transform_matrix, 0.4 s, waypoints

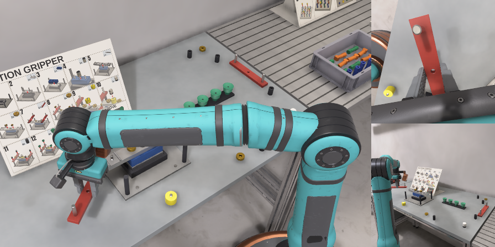R 463 484 123, 0 0 -100, 78 62 0, 30. Base. Camera -172 696 1031, 54 -45 -72, -60 -80 4
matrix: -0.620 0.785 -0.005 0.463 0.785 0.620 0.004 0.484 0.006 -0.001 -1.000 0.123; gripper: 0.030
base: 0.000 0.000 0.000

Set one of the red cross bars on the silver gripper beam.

matrix: -0.848 0.530 -0.002 0.493 0.530 0.848 -0.001 0.440 0.001 -0.003 -1.000 0.146; gripper: 0.022
